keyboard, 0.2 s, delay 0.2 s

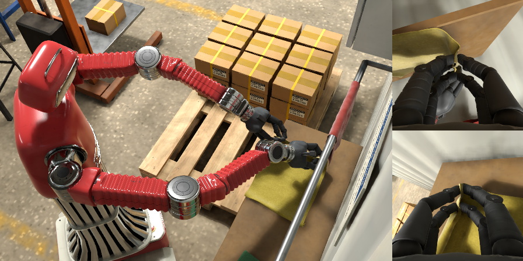R 331 1298 799, 78 58 23, -9 46 -88, 0, tips 18 0 145, 18 12 148, -18 8 148, -18 -6 147. L 205 1280 880, 75 61 -26, 52 -29 80, 0, tips 19 4 148, 18 -7 146, -18 -5 147, -18 4 147. Camera 1352, -6 81 58, 100 8 0

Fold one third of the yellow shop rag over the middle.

R> a20 r30 s22 k2 e2 j1 L> a19 r31 s21 k3 q1 j2
